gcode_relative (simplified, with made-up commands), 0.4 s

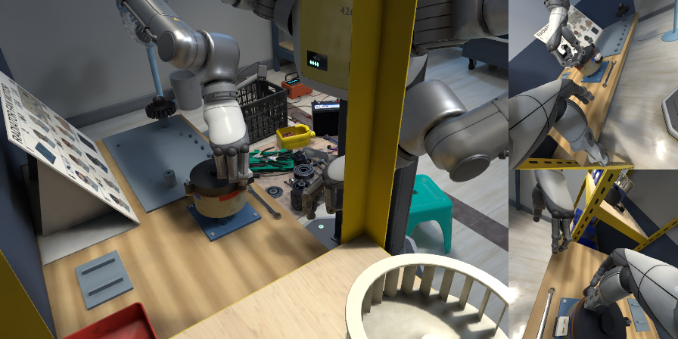R 516 87 107, 0 0 -100, 59 81 0, 0, tips 18 41 123, 19 62 124, 7 48 80, -11 43 71. L 428 265 67, 0 0 -100, -56 83 0, 104, tips 9 10 133, 26 -112 134, 7 -112 135, -11 -43 71. Base. Camera 901 583 553, -53 -63 -56, -72 69 -8

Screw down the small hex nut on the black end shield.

T1 G91 G1 X0.2 Y0.5 Z-0.1
T1 M100 (thumb) 0.1 4.0 -2.9
T1 M100 (index) 1.0 -9.3 -4.0
T1 M100 (middle) 0.1 0.0 -4.4
T1 M100 (ring) 0.0 0.0 -3.1
T2 G91 G1 X0.0 Y0.0 Z0.0 A0.0 B0.0 C0.0 S103.1
